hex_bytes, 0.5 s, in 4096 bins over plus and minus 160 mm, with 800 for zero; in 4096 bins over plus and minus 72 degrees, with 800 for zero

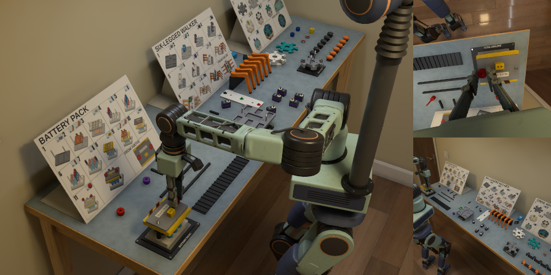R -83 1060 1083, -1 100 0, -39 0 -92, 22. Base. Camera 1173, 0 61 79, 100 -1 0

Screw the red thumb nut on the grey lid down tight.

7FB8097F88077FE2ECBA8800800800
